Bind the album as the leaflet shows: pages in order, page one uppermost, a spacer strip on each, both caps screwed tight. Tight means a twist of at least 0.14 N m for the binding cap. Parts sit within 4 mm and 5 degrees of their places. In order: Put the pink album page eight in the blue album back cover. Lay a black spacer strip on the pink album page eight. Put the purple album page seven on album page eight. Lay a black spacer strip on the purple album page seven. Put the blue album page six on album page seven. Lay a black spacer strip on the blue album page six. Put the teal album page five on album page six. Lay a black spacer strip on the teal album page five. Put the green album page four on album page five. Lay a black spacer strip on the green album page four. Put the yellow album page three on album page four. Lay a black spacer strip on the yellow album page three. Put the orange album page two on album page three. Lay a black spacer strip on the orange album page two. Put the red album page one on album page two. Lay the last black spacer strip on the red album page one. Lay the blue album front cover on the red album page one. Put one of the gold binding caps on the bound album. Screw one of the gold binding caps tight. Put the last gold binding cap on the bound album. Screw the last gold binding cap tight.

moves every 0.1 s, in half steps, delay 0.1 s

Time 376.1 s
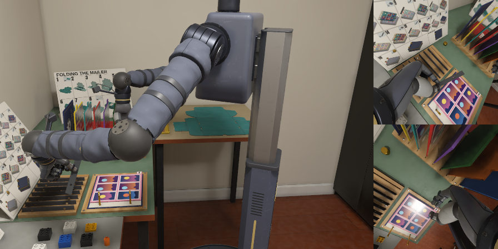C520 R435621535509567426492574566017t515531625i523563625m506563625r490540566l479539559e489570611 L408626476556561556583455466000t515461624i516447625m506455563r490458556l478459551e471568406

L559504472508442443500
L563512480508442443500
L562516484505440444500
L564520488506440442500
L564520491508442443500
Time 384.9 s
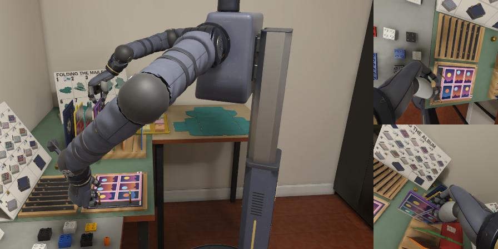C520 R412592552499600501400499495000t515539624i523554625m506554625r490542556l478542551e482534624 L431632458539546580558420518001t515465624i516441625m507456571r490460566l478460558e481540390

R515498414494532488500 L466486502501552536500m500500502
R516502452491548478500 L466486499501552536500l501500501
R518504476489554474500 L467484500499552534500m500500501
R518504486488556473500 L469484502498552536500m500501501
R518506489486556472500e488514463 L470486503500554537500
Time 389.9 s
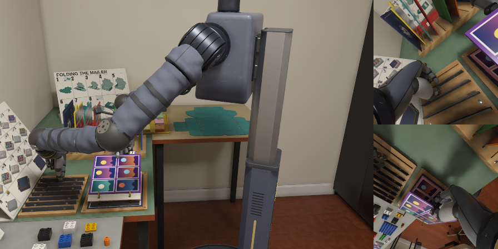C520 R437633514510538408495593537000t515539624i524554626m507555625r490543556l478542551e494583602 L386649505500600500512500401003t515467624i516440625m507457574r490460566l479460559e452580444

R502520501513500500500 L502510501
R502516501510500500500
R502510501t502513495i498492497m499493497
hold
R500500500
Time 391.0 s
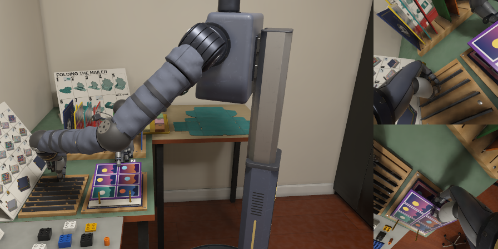C520 R438642515514551415492586550003t515538624i524556626m507556626r490543556l478542551e492582598 L386651505500600501512501401000t515463624i516444626m507457574r490460566l479460559e452581445

R495522516518492503500t500496500i500504500m500504500 Lt500497500
R495510524518496503500t500494500i500507499m500506499r500498504l500499504e485484504 Lt500496500
R495498534518500503500t500496500i500505499r500499504l500499503 Lt500497498i501506498r500500499
R496486539518500503500i500502500r500498507l501498506 L500496500t501493497i502510496m500500497r500500497l500500498
R496456539512504501500t500499500l500499503 L501474498498498499500t501492497i502510496
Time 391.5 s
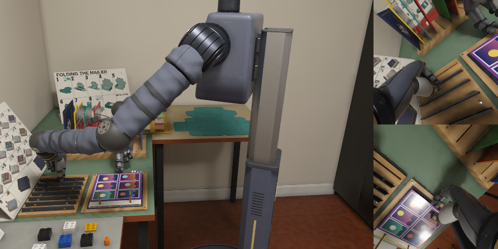C520 R436646522516564425487577563016t515532624i524563625m507563625r490541560l478540554e488579597 L386651505500600500512500401000t515462624i517447626m507457574r490460566l479460559e452581445

R497426538504508501500r500499505l500500503 L504450491499492494500i501509497m500500497r500500497l500500497
R497410538502508501500r500500502l500500502 L516444472504472478500m500500497r500500497
R498410536500508500500r500500502 L529454454508450459500m500500497l501499498e517484440
R497428528500506500500 L536464442508440449500m500500497r500500497l501499498
R497450520501504498500l501500501 L534466438510438447500
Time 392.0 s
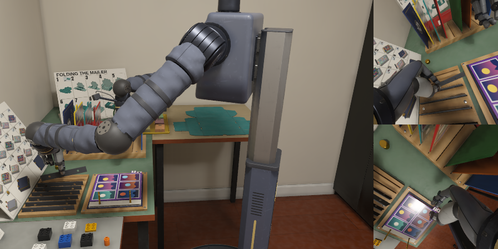C520 R435625532510567427490574566017t515531624i524563626m507563625r490540565l478539558e488572608 L391639498520598506538498408000t515461624i516448626m507457569r491460561l479460555e454578435

R499474512 L537470438510438447500m500500497r499500497l500500498
R499492504498500499500 L538470439507438448500
L539472442507438448500m500500497r500499498l500500498
L539474442508436446500
L542478447508436446500
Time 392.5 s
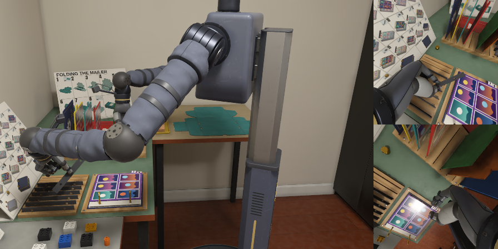C520 R435621534510567426492574566017t515531624i524563626m507563625r490540566l479539559e488569611 L402630482552577536578474443000t515461624i516448626m507457565r490459558l479459553e464574417

L546482452508438446500t502491497m500499499r499499499l500499499
L548490459508440446500e542460444
L552496467506440445500
L556504475508440443500m500499499r500499499
L559512482508440443500
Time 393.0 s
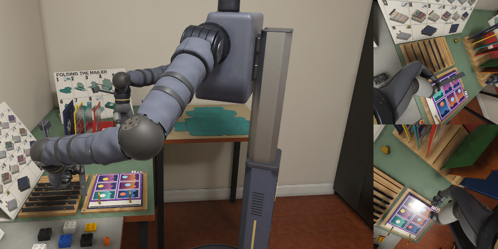C520 R435621534510567426492574566017t515531624i524563626m507563625r490540566l479539559e488569611 L416626472551545573575435488000t515461624i516448626m507456563r490458557l478458552e477564401

L562516487506442442500
L566518489506442442500
L566516492506442445500
L565514494506442445500
L563512492506442445500
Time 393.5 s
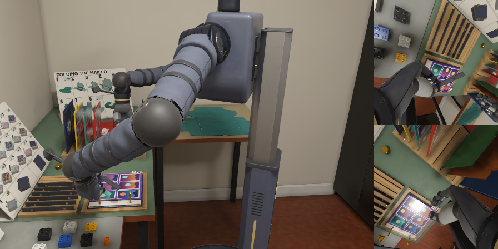C520 R435621534510567426492574566017t515531624i524563626m507563625r490540566l479539559e488569611 L432629469519519596529405513000t515461624i516448626m507455563r490458556l478458551e486552391

L562516491505446446500
L545528494504462461500
L525536496504478478500
L511530498502490491500
L503520500500498497500
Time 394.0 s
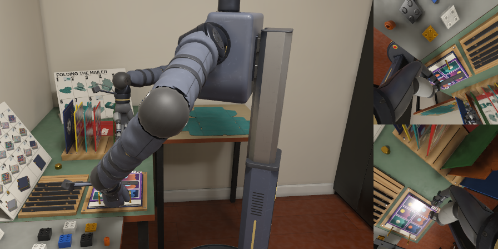C520 R435621534510567426492574566017t515531624i524563626m507563625r490540566l479539559e488569611 L443636468487514598488401512000t515461624i516448626m507455563r490458556l478458551e490546388

L500514500
L500510500
L500506500
L500504500
hold
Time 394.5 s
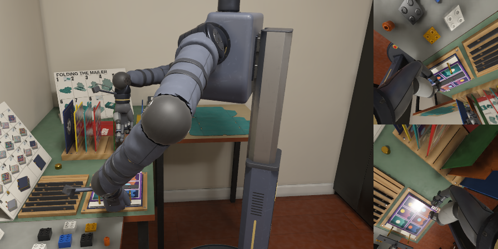C520 R435621534510567426492574566017t515531624i524563626m507563625r490540566l479539559e488569611 L443639468487514598488402512000t515461624i516448626m507455563r490458556l478458551e491550389

hold
hold
R505482506507494508500i499497499e496484512 L502508501496498499500
R508464513514484518500t500505499i499495499m499498499r500500498l500500499e493472522 L503516500494496498500
R512448521521476526500t499500500i500498499m499500500r501500500l500500501e494464528 L503514500
R514440528526472532500t500504499i500498499m500498499r500500499l500500499e496456532 L502510501
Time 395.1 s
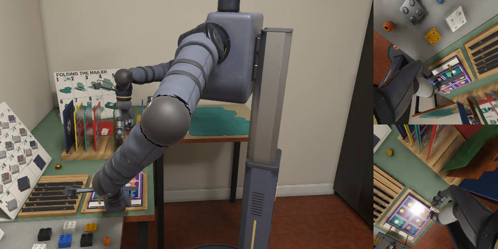C520 R436617536509571430483570569014t515532624i523560625m506563625r490540566l479539559e487566613 L443641468486516598487402515000t515461624i516448626m507455563r490458556l478458551e491551390

R516432529528468536500t501505498i500498499m500497499r500500497l500500497 L500506500
R518432529529468534500t501506499l501500497 L498504499
R518434529528468533500r500500497l501501497 L500504500
R517436530528466533500r500500497l501501498 L503504500
R518446536528462529500t499495501i500503501m500502501r500500504l500499504 L503504500
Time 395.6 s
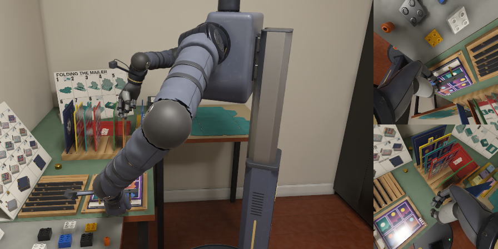C520 R440600544500588453444539573005t516539622i523557624m506560624r490540562l479540556e486554622 L443643468486517598487402515000t515461624i516448626m507455563r490458556l478458551e491553390

R519460544526460525500t499493502i500504502m500502502r500499503l500500502e524452548 L502504501
R518474553523458520500r500500502l500500502 L502504501
R516486562524456515500m500500501r500500502l500500502 L502506501
R514498568522454511500l500500502 L500506500
R515506574521454508500l500499501 L499504502
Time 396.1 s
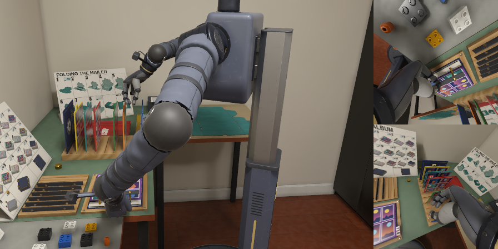C520 R444590558493596474414507550014t515533624i523561626m506562625r490540565l479540558e495542635 L444644468486517598487402515000t515461624i516448626m507455563r490458556l478458551e492554390

R515508576521454506500r500501500e587466557
R515510576522454504500e587464550
R515510574521454506500
R514510571519456504500
R512510557516466502500
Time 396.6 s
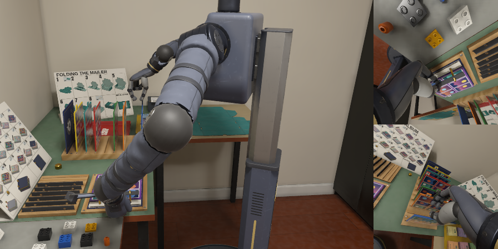C520 R448593580495600492400495508014t515532624i523561626m506561626r490540566l479539559e519534650 L443645468486517598487402515000t515461624i516448626m507455563r490458556l478458551e492554391

R508508539510476503500
R506506519504488501500
hold
hold
R497520500500500500500 L500504500496500499500
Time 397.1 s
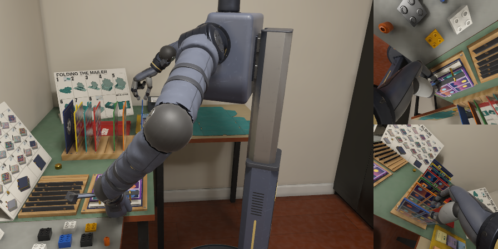C520 R450594589494600499401494488014t515532624i523561626m506561626r490540566l479539559e529532653 L444645468486517598487402515000t515461624i516448626m507455563r490458556l478458551e492554391

R499540502 L500506500491500498500
R500546503 L499504502491500498500
R500542500 L499504502491500498500
R501536498 L498506499488500499500
R502530501e495510496 L498506499488500499500
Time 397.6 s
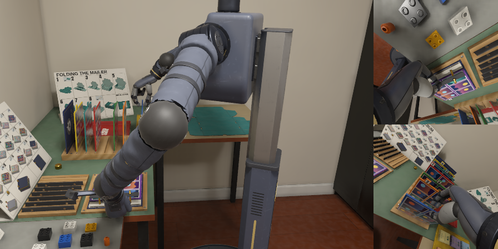C520 R450603589494600499401494488014t515532624i523561626m506561626r490540566l479539559e528536652 L443646468486523596485403521000t515461624i516448626m507455563r490458556l478458551e489553391

R502518501e497504498 L500504500491500498500
Re498500499 L500504503491500498500
L500504503488500499500
L500504500488500499500
L500504500491500498500
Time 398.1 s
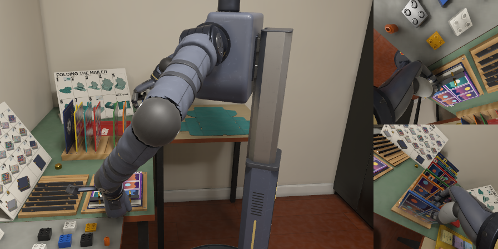C520 R450608589494600499401494488014t515532624i523561626m506561626r490540566l479539559e528537652 L443648468486533593484406531000t515461624i516448626m507455563r490458556l478458551e486551391

L500504500494500498500
L500504500496500499500
hold
hold
hold
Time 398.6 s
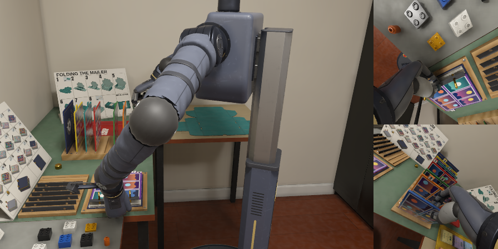C520 R450608589494600499401494488014t515532624i523561626m506561626r490540566l479539559e528538652 L443649468487538592483408536000t515461624i516448626m507455563r490458556l478458551e485552392

Rt500505500i500493500m500495500 Lt502496499i501504499
Lt500499500i500501500
Rt500505500i500493499m500494500 Lt500502500i500499500
Rt500505500i500494499m500494500 L501498498t500503500i500498500
Rt500500499i500498500m500494500 Lt500503500i499496500
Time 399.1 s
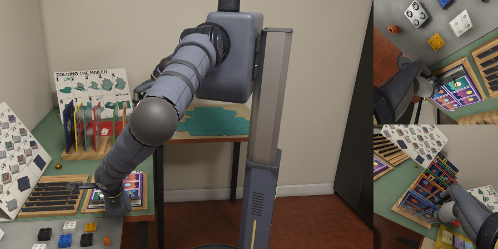C520 R450608589494600499401494488003t515537625i524555626m506555626r490540566l479539559e528537652 L443649468487538592483408536000t515463624i517448626m507455563r490458556l478458551e485552392

Rt501505498i499497499m500498498 Li499495500
Rt501511496i499495498m500498497r500500497l500501498 Li499494500
Rt502517494i499493497m500496496l501500497 Li499495500
Rt501515495l501501497 Lt500499500i499495500
Rm499494497r499500497l501501498 Lt500498500i499496500
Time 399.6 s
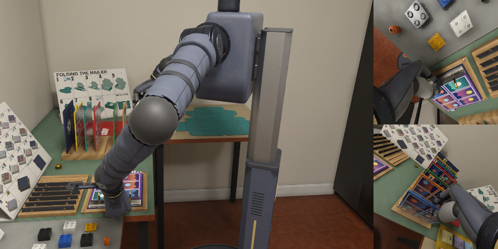C520 R450608589494600499401494488000t515538624i524553626m506554625r491540563l479539557e528538652 L443649468487538592483408536000t515465624i516447626m507455563r490458556l478458551e485551392

Ri497492497l500500498 Li499496500
Rr500500497l500500498 Li499496500
Li499495500
Rm500495498r500501497l500501498 Lt500499499i499494499
Li499493498
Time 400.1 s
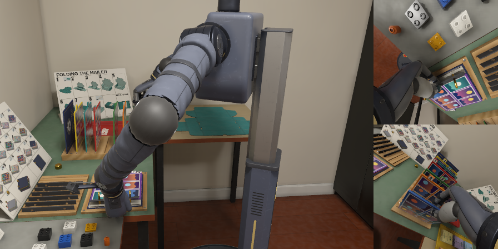C520 R450608589494600499401494488000t515538624i523553626m506554625r490540560l479540554e528538652 L443649468487538592483408536000t515464624i516447626m507455563r490458556l478458551e485551392

Li499494499m500501502r500501501l500501501
Rr500501498l500501498 Lt500501500i499495500m500500502r500501502l500501502
Li499496502m500500502
Li499495502m500500502r500500502
Rr499501499 Ll501500501
hold
Li499494502
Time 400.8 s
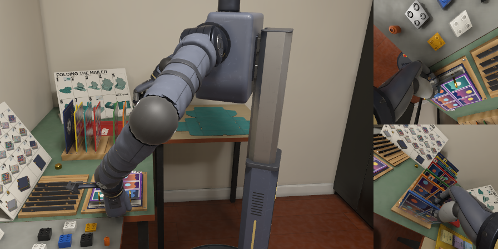C520 R450608589494600499401494488000t515538624i523553626m506554625r490542556l478542551e528538652 L443649468487538592484408536000t515464624i516443625m507455566r490459559l478459554e485551392

L502502491
L505500474i499493502
R500490500 L499490464500510507500
R501470498 L486470469501530518500m500501501
R499450492502500497500 L474454478501544526500i500503499m500502503r500500502l500500502
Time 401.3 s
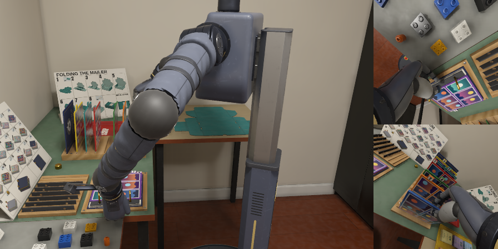C520 R450606589494600499401494488000t515538624i523553626m506554625r489542556l478542551e528537652 L443647463491538592490408537003t515464624i515437627m507455566r490459559l479459554e485548390

R499432482502500491500 L469446484502550531500t500501501i501504499m500501505r500500503
R500438450500502490500 L464450491501552536500i501504499m499500505r500500504
R505462406500506493500e409494472 L463460492501554536500m499499504l500500502
R507482378501508498500e379508452 L465470494501554536500m500500502r500500502
R506492372502508501500e372520434 L464478495501554536500m500500502r500500502l500500502
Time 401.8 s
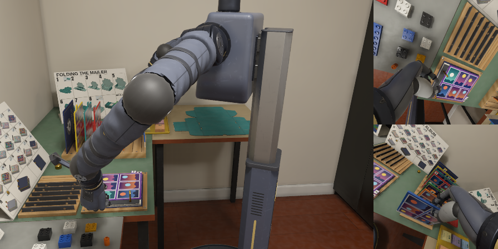C520 R451593575499600500400499491000t515538624i523553626m506554625r489542556l478542551e517532649 L435634459524540589535411530001t515465625i516441626m506456572r490459564l478459557e482540389

R507496373500508500500e373526415 L464484498501554536500
R508496376500510500500e378528399 L464484498500552537500r500501501l500501501
R503498395496522495500e398526396 L466484499500552537500r500501501e491524508
R494500428492540484500 L464484501500554537500e489526512
R487502458489550474500 L466484502501554536500l501500501
